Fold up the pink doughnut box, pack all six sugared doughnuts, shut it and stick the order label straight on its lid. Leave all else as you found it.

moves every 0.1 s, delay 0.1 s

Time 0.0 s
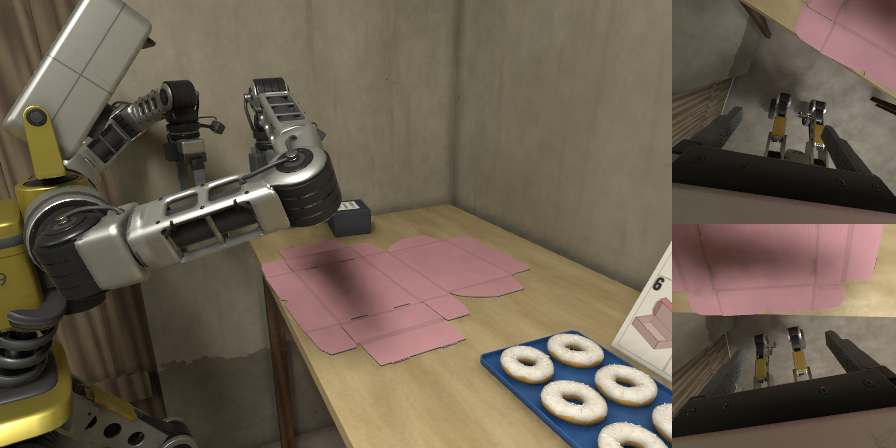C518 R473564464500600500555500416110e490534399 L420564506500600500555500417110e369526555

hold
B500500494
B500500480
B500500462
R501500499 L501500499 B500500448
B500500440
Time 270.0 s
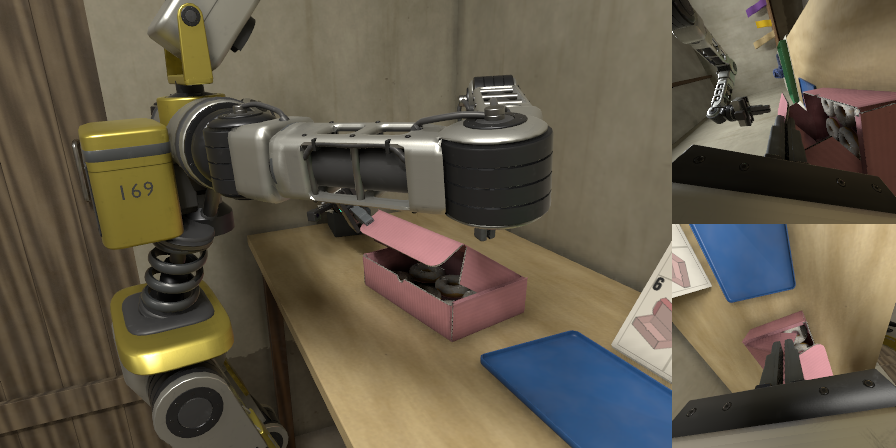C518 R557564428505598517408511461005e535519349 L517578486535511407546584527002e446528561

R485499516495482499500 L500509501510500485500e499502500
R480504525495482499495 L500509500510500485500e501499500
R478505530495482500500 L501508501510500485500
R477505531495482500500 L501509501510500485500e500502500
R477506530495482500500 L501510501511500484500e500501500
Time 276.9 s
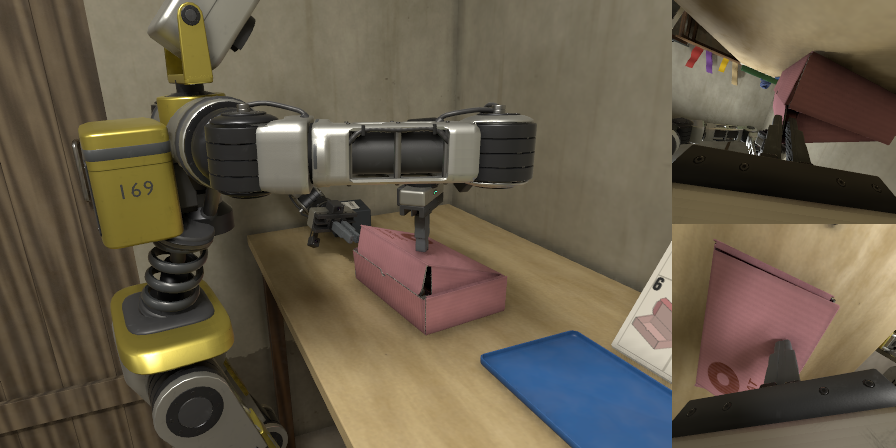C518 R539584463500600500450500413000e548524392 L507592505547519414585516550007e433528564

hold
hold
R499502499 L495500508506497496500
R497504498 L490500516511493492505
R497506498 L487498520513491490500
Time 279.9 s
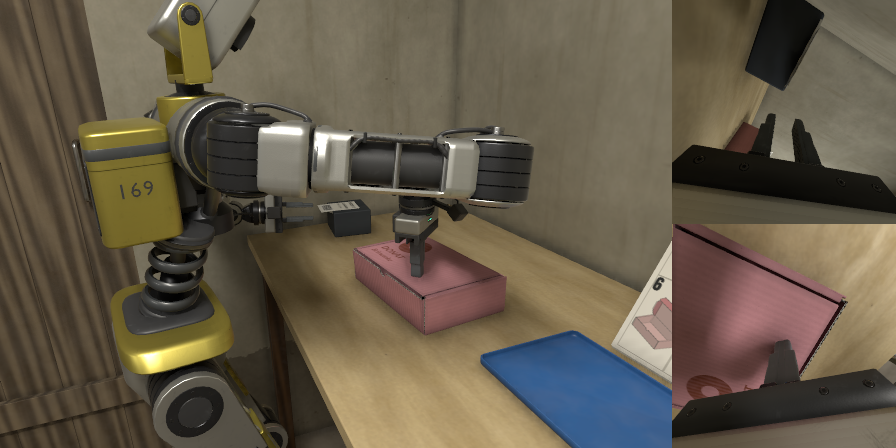C518 R537597462500600500450500413000e548530392 L481593568599503514500402521024e393528559

L494509537515490503500
L495510535514491504500
L497506522508494503500
L499502508
L500500501500499500500
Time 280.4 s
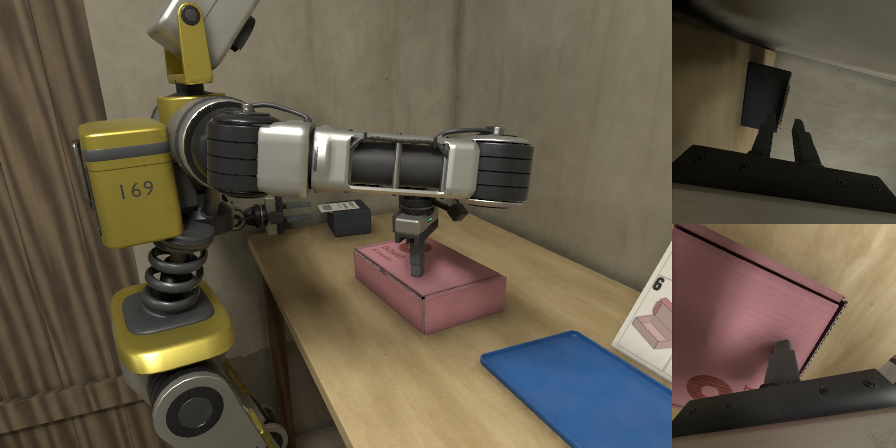C518 R537597462500600500450500413000e548530392 L479597583596502528502400500024e397531560

L500500500
hold
L501500501500500500495
R500502500 L509500503
R500503500 L518501506500500500497
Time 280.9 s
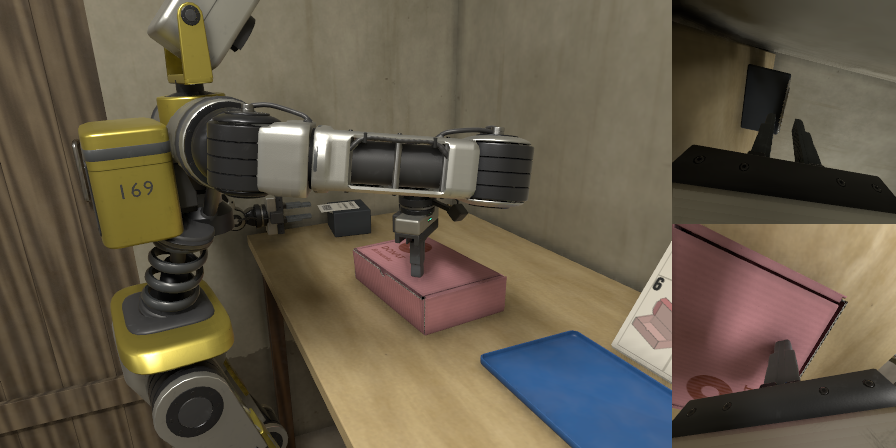C518 R537597462500600500450500413000e548530392 L480597583596502528502400500019e398531560

R500504500 L521501507
R500504501 L519501507
L513501505
L508501503
hold
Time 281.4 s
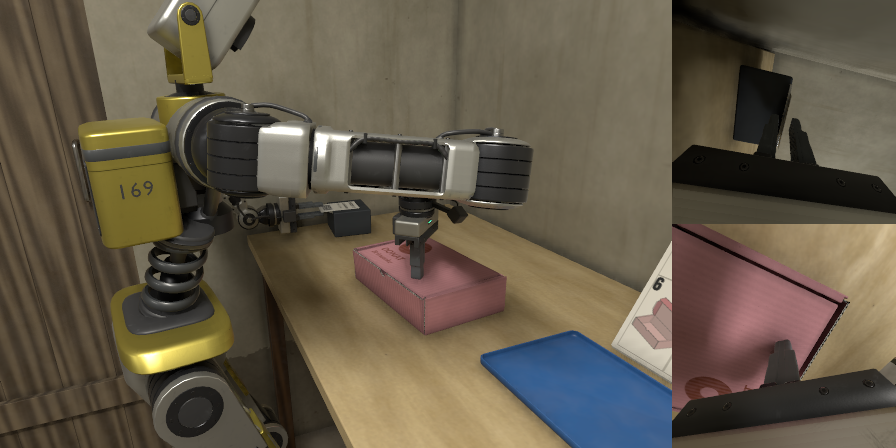C518 R537598462500600500450500413000e548531392 L489598586596502528502400500016e403533561

L502500501500500500503
hold
L500500500500500500496
hold
hold
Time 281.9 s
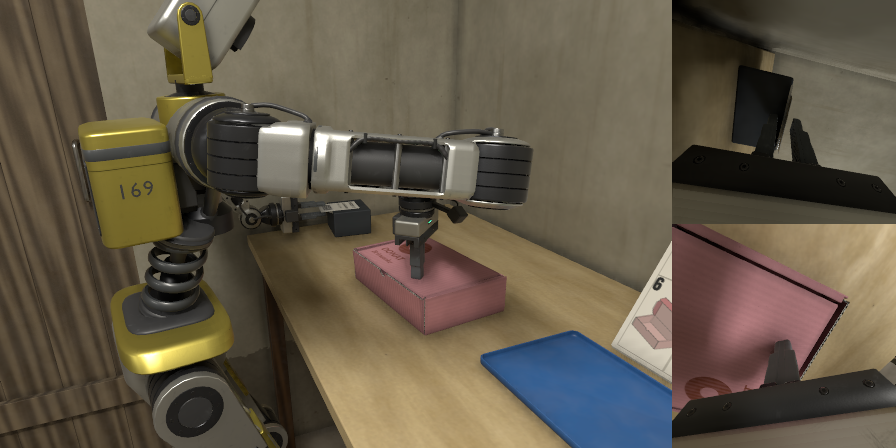C518 R537598462500600500450500413000e548531392 L489598586596502528502400500014e403534562

hold
L500500500500500500486
hold
hold
hold
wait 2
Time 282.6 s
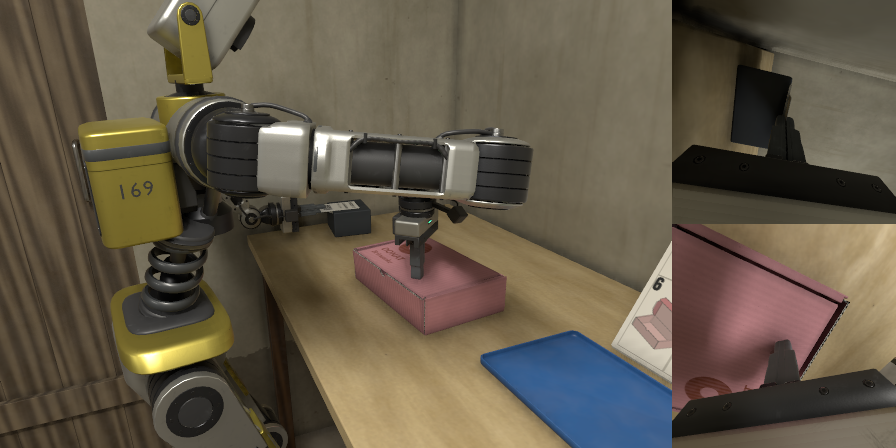C518 R537598462500600500450500413000e548531392 L489597586596501528501400500000e403534562

R500496500 L500498501499500505500
R501490501500501500500 L500495500498500508500
R505483506500507500500 L501491500498500510500
R509480511500513500500 L501490500497500511500
R512480514500516500500 L502488500497500512500
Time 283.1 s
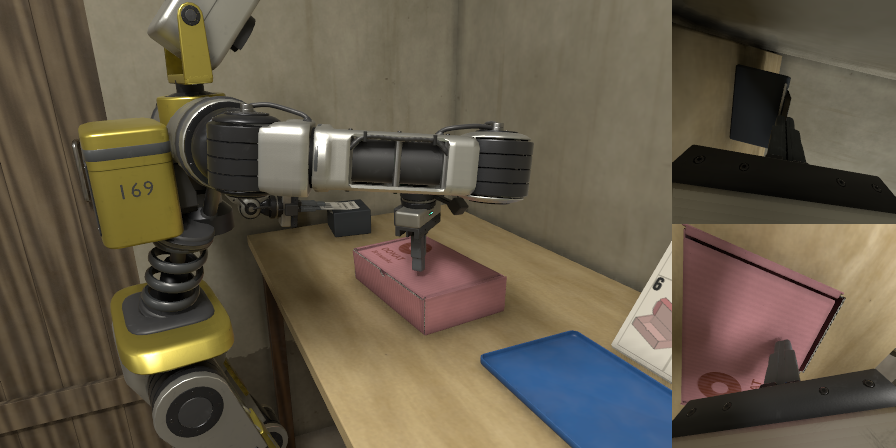C518 R539592464500600500442500419000e548528394 L490594586595515528515401503000e396528560

R512480514500516500500 L501488500497500512500
R511480514500516500500 L499488500498500508500
R512480514501516500500 L497488499
R512480515500515500500 L496486499
R512479515500515500500 L495485499500500500500
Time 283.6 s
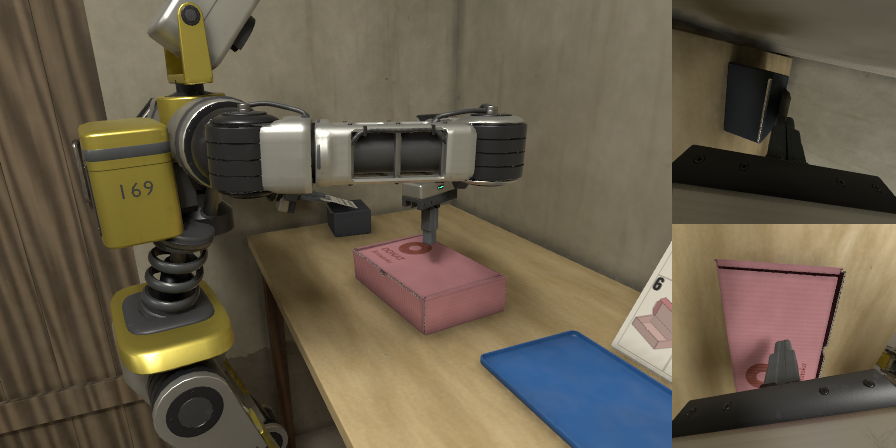C518 R546581472500600500421500439000e548524400 L489588586592527528527404505000e387524556

R512479515500516500500 L495484499
R512481513500515500500 L494485499
R507488507500509500500 L496491499
R502495503 L499497499
hold
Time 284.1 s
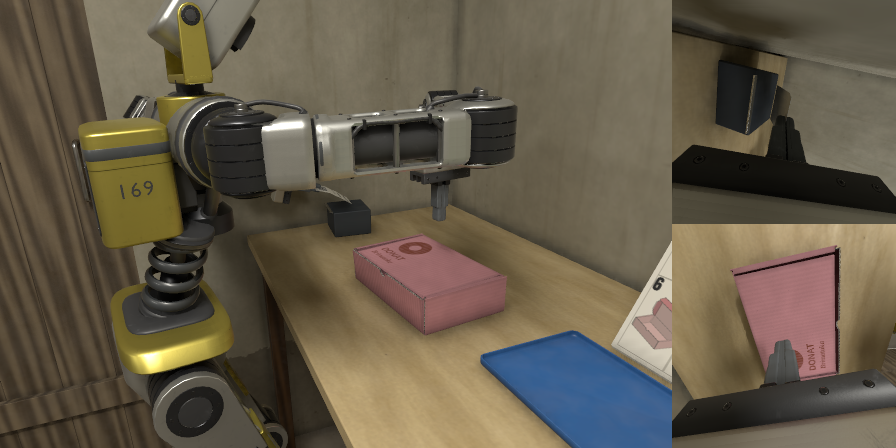C518 R550574477499600500410499456000e547520405 L487582585592527528527404505000e382522554

hold
L507499483500499500500
L514497466500498499500
L518495458500497499500
L518496459500497500500
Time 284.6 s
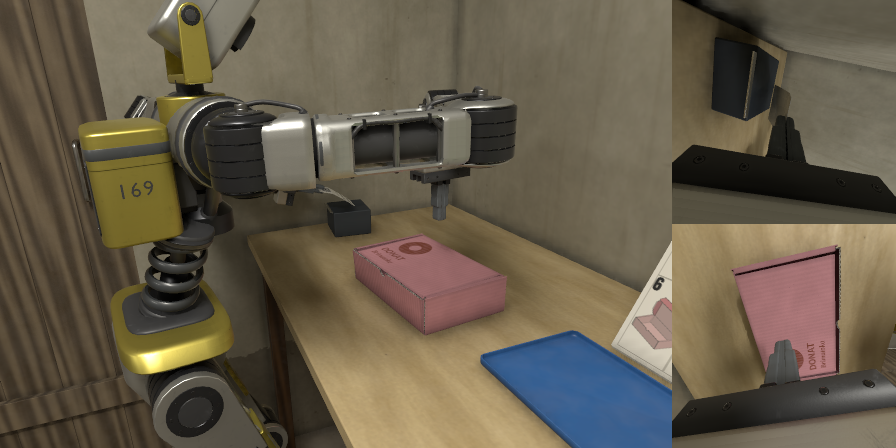C518 R550573477500600500410500456000e547520405 L491581574592526530526404506000e383522554

L518497460500497500500
L519497461500497500500
L519498461501497500500
L520500462501498500500
L520502461500498500500
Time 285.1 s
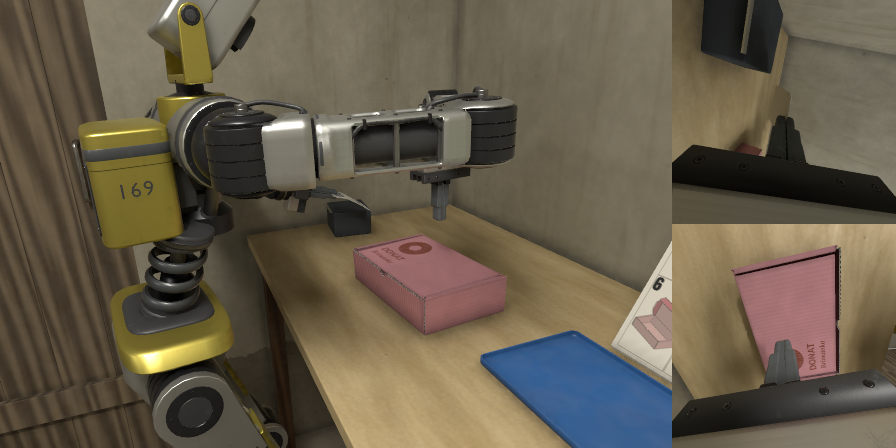C518 R550573477500600500410500456000e547520405 L500579552590526535525404507000e395527560

L520501461500498499500
L519501460500498499500e548519510
L519501461500498500500e553520507
Re500498499 L521500462500498500500e555523501
L522500462500497500500e556526496
